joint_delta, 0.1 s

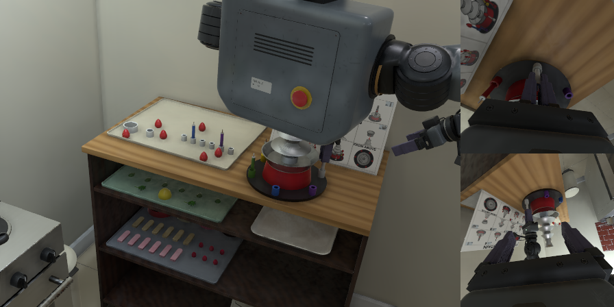R joints -53 116 19 126 -9 21 60, 376 -182 269, 7 76 -64, -100 9 0, 94. L joints 78 17 -110 85 -66 -9 -70, 461 77 90, 0 0 -100, -74 -67 0, 11. Torso joints 610. Base. Camera -896 -429 861, 73 48 -49, 58 -81 7

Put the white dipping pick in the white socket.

L491495494487510497487489 B500500500
